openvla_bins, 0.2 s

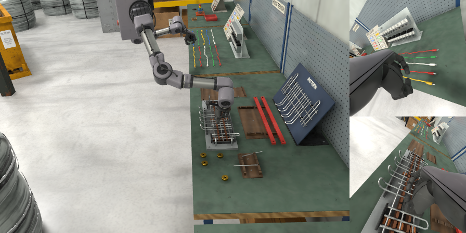R 224 28 1579, -8 87 48, 14 -47 87, 4, tips 16 33 108, 22 59 109, 5 43 74, -11 40 66, -27 38 59. L 123 -567 2355, 7 85 52, -77 38 -52, 2, tips 15 -34 108, 22 -59 109, 5 -43 74, -11 -40 66, -27 -38 60. Base. Camera 955, -7 -85 -52

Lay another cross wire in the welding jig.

128 128 128 128 128 128 12 128 128 128 128 128 128 128 128 128 128 128 128 128 128 128 128 128 128 128 128 128 5 128 128 128 128 128 128 128 128 128 128 128 128 128 128 128 114 95 137
